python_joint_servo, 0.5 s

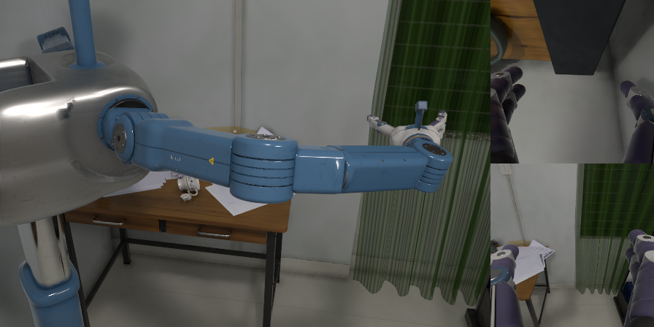R joints 166 76 80 21 -55 -17, 612 -453 543, 71 71 -6, 71 -70 7, 126, tips 0 -75 146, 12 74 147, -12 74 147. L joints 107 79 56 -122 10 -4, 374 842 129, 46 44 -77, -70 72 -1, 116, tips 0 67 145, 12 -66 147, -12 -66 147. Torso joints 840. Camera -249 -1022 978, 52 70 -49, 81 -59 2
right.servo_j([2.901, 1.327, 1.403, 0.360, -0.954, -0.292])
right.gripper.move(0.126)
right.move_thumb(0.000, -0.075, 0.146)
right.move_index(0.012, 0.074, 0.147)
right.move_middle(-0.012, 0.074, 0.147)
left.servo_j([1.859, 1.374, 0.980, -2.122, 0.169, -0.070])
left.gripper.move(0.116)
left.move_thumb(0.000, 0.067, 0.145)
left.move_index(0.012, -0.066, 0.147)
left.move_middle(-0.012, -0.066, 0.147)
torso.move(0.840)

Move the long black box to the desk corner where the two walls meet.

finish()
